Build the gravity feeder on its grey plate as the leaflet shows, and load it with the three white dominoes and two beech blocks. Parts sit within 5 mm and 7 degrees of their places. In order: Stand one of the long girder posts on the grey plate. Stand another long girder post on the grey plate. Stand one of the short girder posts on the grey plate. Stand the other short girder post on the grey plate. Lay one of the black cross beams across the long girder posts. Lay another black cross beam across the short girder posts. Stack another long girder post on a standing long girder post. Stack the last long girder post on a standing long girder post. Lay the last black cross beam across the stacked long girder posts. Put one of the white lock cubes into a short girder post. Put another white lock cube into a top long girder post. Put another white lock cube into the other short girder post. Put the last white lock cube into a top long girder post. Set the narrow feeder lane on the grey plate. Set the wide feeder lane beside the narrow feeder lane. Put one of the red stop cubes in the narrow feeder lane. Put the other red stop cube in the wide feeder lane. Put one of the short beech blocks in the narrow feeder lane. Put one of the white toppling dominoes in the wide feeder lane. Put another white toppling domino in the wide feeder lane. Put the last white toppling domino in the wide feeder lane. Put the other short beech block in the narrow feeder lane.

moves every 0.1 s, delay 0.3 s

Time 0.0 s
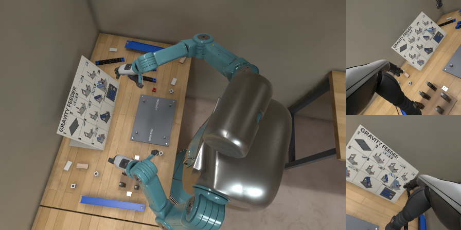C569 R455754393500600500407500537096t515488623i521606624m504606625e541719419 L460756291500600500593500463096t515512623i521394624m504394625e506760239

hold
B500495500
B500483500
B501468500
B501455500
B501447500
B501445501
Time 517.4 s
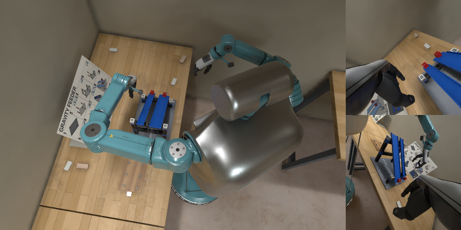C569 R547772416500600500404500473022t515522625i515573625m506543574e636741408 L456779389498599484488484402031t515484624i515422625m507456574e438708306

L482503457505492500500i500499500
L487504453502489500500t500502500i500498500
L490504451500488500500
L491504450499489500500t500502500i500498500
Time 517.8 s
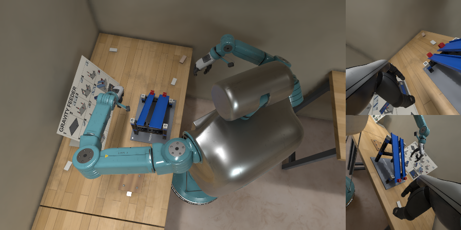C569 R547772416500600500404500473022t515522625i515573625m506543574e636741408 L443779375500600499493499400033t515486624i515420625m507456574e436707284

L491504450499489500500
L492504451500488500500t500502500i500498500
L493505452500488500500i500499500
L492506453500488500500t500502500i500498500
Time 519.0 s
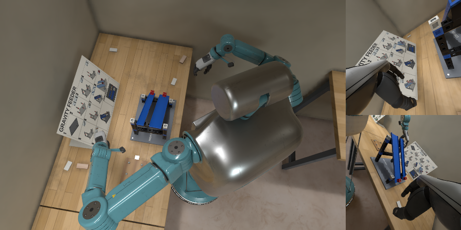C569 R547772416500600500404500473022t515522625i515573625m506543574e636741409 L428785321500600501546501411041t515492625i515415625m507456574e452694242

L487507470499485500500
L488508470500484501500t500502500i500498500
L487508470500484501500
L486508472500484500500t500502500i500498500e511509491
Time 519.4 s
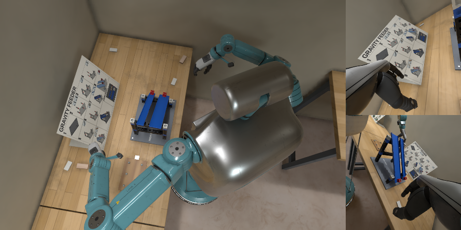C569 R547772416500600500404500473022t515522625i515573625m506543574e636741409 L422788308500600500565500424045t515494625i515412625m507456574e457694237

L483512482500484500500
L480516495500484500500
L477518503499485500500e479512519
L475518505499485500500t500501500i500499500e472504526
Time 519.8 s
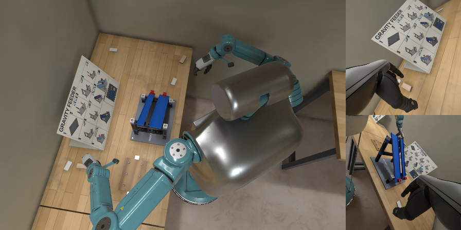C569 R547772416500600500404500473022t515522625i515573625m506543574e636741408 L416791296499600500581501441048t515496625i515410626m507456574e462697232

L476519505500484500500e470500531
L477519504500484500500t500501500i500499500
L476518505500484501500t500501500e471500538
L476518506500485501500i500499500
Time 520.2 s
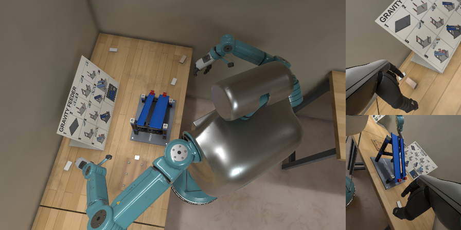C569 R547772416500600500404500473022t515522625i515573625m506543574e636741409 L407798296500600500592500461049t515497625i515409626m507456574e456702239

L481516505500487501500
L486512503500491500500e489506522
L493506501500495500500
hold
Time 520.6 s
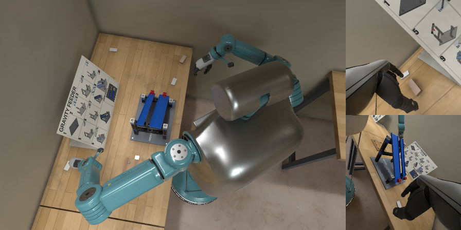C569 R547772416500600500404500473022t515522625i515573625m506543574e636741408 L397806298499600500598501483051t515498625i515408626m507456574e444702255

hold
hold
hold
L500504500t500499500i500502500
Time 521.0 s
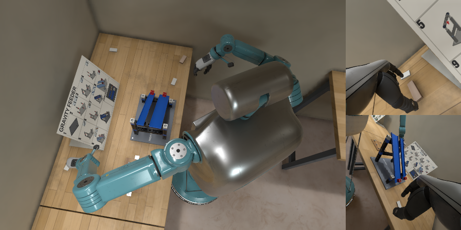C569 R547772416500600500404500473022t515522625i515573625m506543574e636741409 L393810299499600500600501492051t515498625i515408626m507456574e442703261

L499508500t500495500i500506500m500500497
L499512500t500499500i500501500m499500500e498507508
L499514500t500495500i500505500m500500499
L499516499t500502500i500498500m500500502
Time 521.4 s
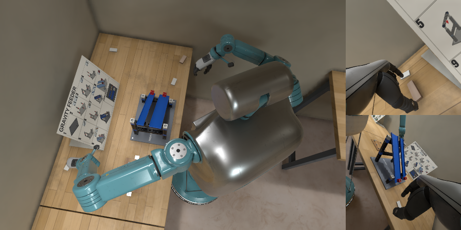C569 R547772416500600500404500473022t515522625i515573625m506543574e636741409 L393811299499600500600501492050t515497625i515409626m507456574e441703261

L498515501500500500500t500501500i500499500m500500501
L499513500e499510506
L500509500t500502500i500499500
L501506500t500497500i501503500m500500499
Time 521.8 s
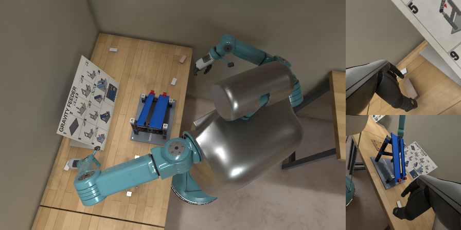C569 R547772416500600500404500473022t515522625i515573625m506543574e636741408 L393817299499600500600501492046t515495625i515412626m506456574e440707266

Lt500499500i501500500m500500501
L499501500t500498500i500502500m500500499
Lt500501500i500499500m500500501
Lt500497500i500504500
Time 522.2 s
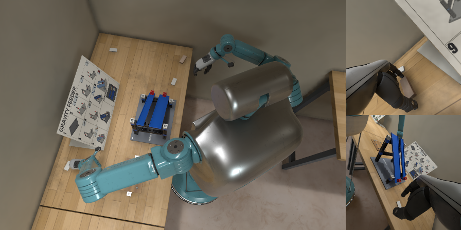C569 R547772416500600500404500473022t515522625i515573625m506543574e636741409 L393820299500600500600500492046t515495625i515412626m506456574e440710268

Li500504500
hold
Lt500497500i500504500
Li500504500
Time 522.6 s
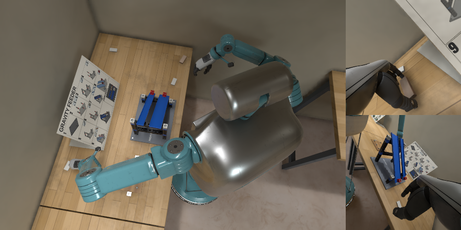C569 R547772416500600500404500473022t515522625i515573625m506543574e636741409 L392820299499600500600501492044t515494625i515414626m506456575e440710268

Lt500497500i500504500
Lt500501500i499500500
Lt500497500i500504500m500500498
Lt500493499i500507499m500500497
Li501507499m500500497
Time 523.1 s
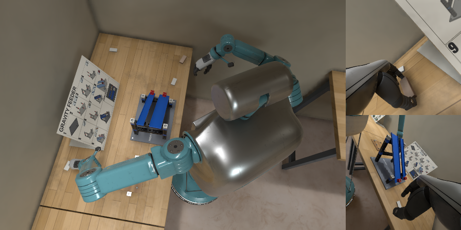C569 R547772416500600500404500473022t515522625i515573625m506543574e636741409 L393820299499600500600501492039t515491625i515418626m506456575e440710268

Lt500492499i501508499m500500497
Lt500491500i501509500m500500497
Lm500500497
Lm500500497
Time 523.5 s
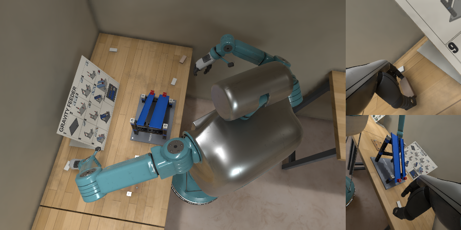C569 R547772416500600500404500473022t515522625i515573625m506543574e636741409 L392820299499600500600501492038t515490624i515419625m506456572e440710268

hold
Lm500500497
L500499500
L501497501m500500497
L501494501
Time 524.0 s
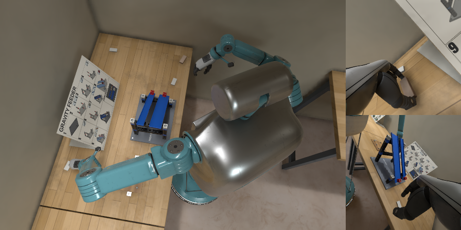C569 R547772416500600500404500473022t515522625i515573625m506543574e636741409 L392820299499600500600501492037t515490625i515420626m506456567e440710268

L500492500
L499492500m500499498
L499492500
L499493500
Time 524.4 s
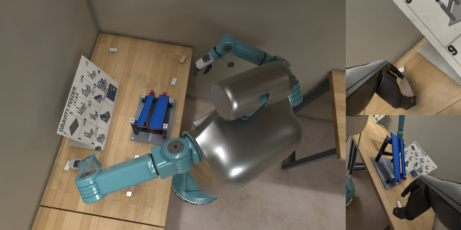C569 R547772416500600500404500473022t515522625i515573625m506543574e636741409 L393819299499600500600501492037t515490625i515420626m506456564e440709267

L499495501
L500497500
hold
hold
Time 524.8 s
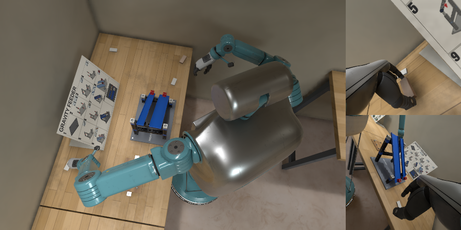C569 R547772416500600500404500473022t515522625i515573625m506543574e636741409 L392816300499600500600501492038t515490625i515420626m506455562e440707265

hold
L501495499
L503489498
L505483498
L507479498500501499500
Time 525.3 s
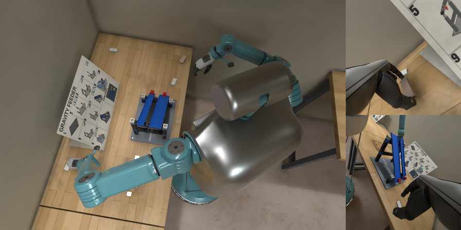C569 R547772416500600500404500473022t515522625i515573625m506543574e636741409 L392815299499600500600500492038t515490625i515420626m506455562e441707264

L512480498500506499500
L518482497500511500500
L521484496500514500500
L522484495500515500500
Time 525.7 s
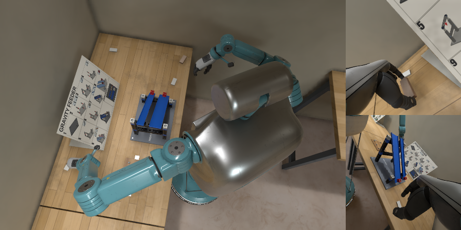C569 R547772416500600500404500473022t515522625i515573625m506543574e636741409 L395807299500600500600500490038t515490625i515420626m506455562e443704258

L522484494500516500500
L522484494501516499500
L522484495501516499500
L522484496500516500500
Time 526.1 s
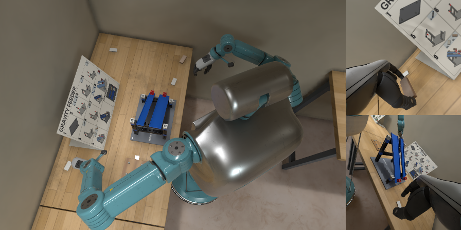C569 R547772416500600500404500473022t515522625i515573625m506543574e636741409 L404800296499600499595500470038t515490625i515420626m506455562e448699248

L521485501500516500500
L518487508500516500500
L516490518500516499500
L514492527500515499500
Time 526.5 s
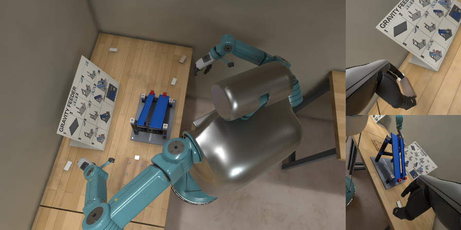C569 R547772416500600500404500473022t515522625i515573625m506543574e636741409 L413794294499600500586500449038t515490625i515420626m506455562e456693239

L512494531500515499500t501491500
L511494530501516500500
L511493529501516500500
L512492530500516500500
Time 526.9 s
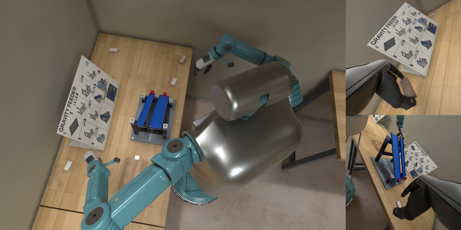C569 R547772416500600500404500473022t515522625i515573625m506543574e636741409 L420789302500600500572500431038t515490625i515420626m506455562e456689238

L512492531500516500500
L512493532500516499500
L512493531500515500500
L513494531500515500500
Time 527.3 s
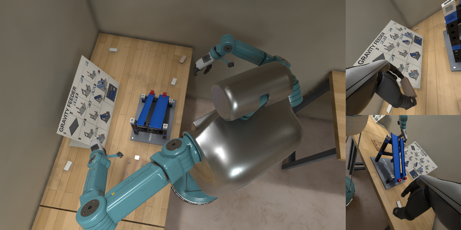C569 R547772416500600500404500473022t515522625i515573625m506543574e636741409 L425786315500600500554500416038t515490625i515420626m506455562e452688243

L512493534500515500500
L511493536499513499500
L507495525499508499500
hold
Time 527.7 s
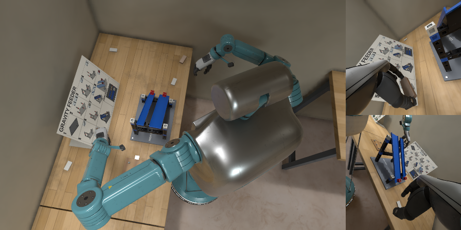C569 R547772416500600500404500473022t515522625i515573625m506543574e636741409 L431784328500600500534500406038t515490625i515420626m506455562e448689250

hold
L500500499
hold
L502500511499503501500
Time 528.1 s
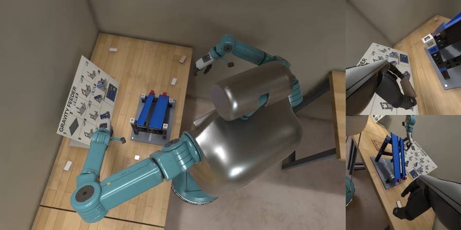C569 R547772416500600500404500473022t515522625i515573625m506543574e636741409 L433782336501600499525498403038t515490625i515420626m506455562e445693254

L505498529498507500500
L508496543496510500500
L511495548495512499500
L512494548496512499500e490537536
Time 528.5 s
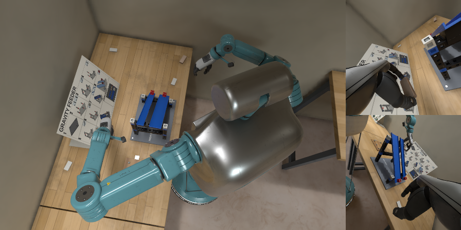C569 R547772416500600500404500473022t515522625i515573625m506543574e636741409 L434782339500600498522498402038t515490625i515420626m506455562e444694254

L511493547496511500500
L511492547496511500500
L511493547496512500500
L514495543495510500500
